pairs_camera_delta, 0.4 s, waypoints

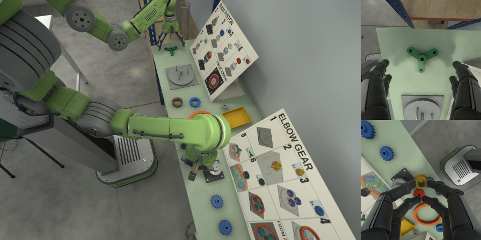R 62 146 595, 0 47 88, -93 -32 17, 18, tips 18 -15 146, 18 19 147, -18 9 144, -18 -8 144. L -56 -450 998, -1 47 88, 97 -21 12, 126, tips 18 74 147, 18 -74 147, -18 -74 147, -18 74 147. Base. Camera 727, 1 -47 -88

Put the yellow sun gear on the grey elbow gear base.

R: position x=-8 y=-98 z=+58 rotation rx=+0.4 ry=-0.4 rz=-0.1 grip=-15 thumb thumb_x=+0 thumb_y=+5 thumb_z=-2 index index_x=+0 index_y=-8 index_z=-3 middle middle_x=+0 middle_y=+2 middle_z=+1 ring ring_x=+0 ring_y=-3 ring_z=+1 | L: position x=+0 y=+0 z=+0 | base forward=+0 left=+0 turn_left=+0.0
